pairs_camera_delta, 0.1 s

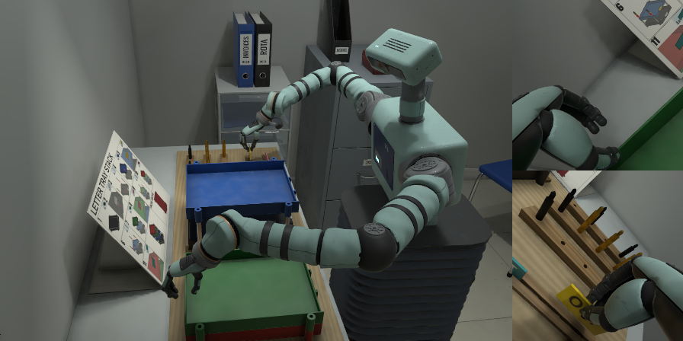R -25 -84 1661, -3 85 53, -99 5 -13, 0, tips 13 33 104, 18 44 105, 4 44 105. L -161 272 987, -3 85 53, 99 -5 12, 28, tips 13 -19 104, 18 -60 105, 4 -59 105. Base. Camera 888, 3 -85 -53

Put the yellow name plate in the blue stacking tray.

R: position x=+7 y=-10 z=-31 rotation rx=+0.0 ry=+0.0 rz=-0.1 thumb thumb_x=+1 thumb_y=+10 thumb_z=-4 index index_x=-1 index_y=-5 index_z=-3 middle middle_x=+0 middle_y=-5 middle_z=-2 | L: position x=+0 y=+0 z=+0 grip=+1 thumb thumb_x=+0 thumb_y=+0 thumb_z=+0 index index_x=+0 index_y=+0 index_z=-1 middle middle_x=+0 middle_y=+0 middle_z=+0 | base forward=+0 left=+0 turn_left=+0.0
